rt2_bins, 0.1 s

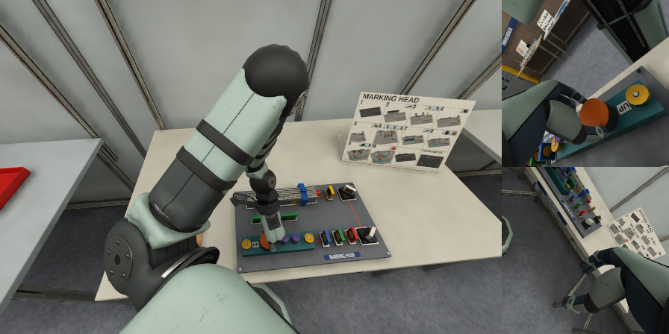R 322 -485 182, 0 0 -100, 57 82 0, 51, tips 12 8 104, 20 71 105, 5 71 105, -8 34 56. L 274 115 82, -1 -2 -100, 50 86 -2, 27, tips 14 -12 105, 13 -66 106, 5 -38 53, -9 -36 47. Base. Head 40 52. Camera 111 46 654, 47 40 -78, 64 -76 0

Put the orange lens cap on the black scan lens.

0 128 128 128 128 128 128 93 128 128 128 128 128 128 128 128 128 128 128 128 128 128 128 128 128 128 166 128 128 128 128 128 128 128 128 128 128 128 128 128 128 128 128 128
